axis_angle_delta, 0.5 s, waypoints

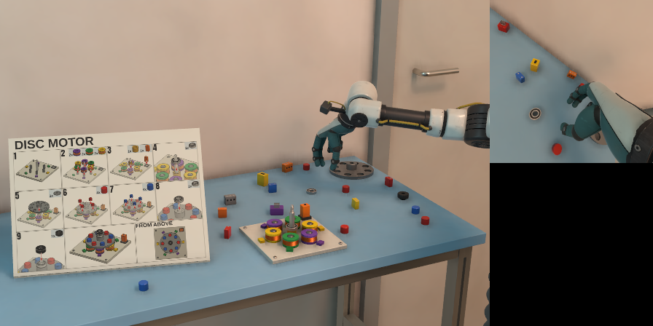R 457 -647 65, 7 16 -99, 53 -84 -10, 42, tips 15 19 124, 24 75 125, 7 75 125, -10 40 66, -21 40 59. Base. Camera 632 1271 781, 2 -94 -35, -100 -2 -1

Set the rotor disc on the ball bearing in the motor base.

position: -8.3 -10.7 1.1; rotation: -0.44 0.26 -0.86 19.7; gripper: 4.2; thumb: 0.0 0.0 0.0; index: 0.0 0.0 0.0; middle: 0.0 0.0 0.0; ring: 0.0 0.0 -0.1; little: 0.0 0.0 0.0
base: 0.0 0.0 0.0
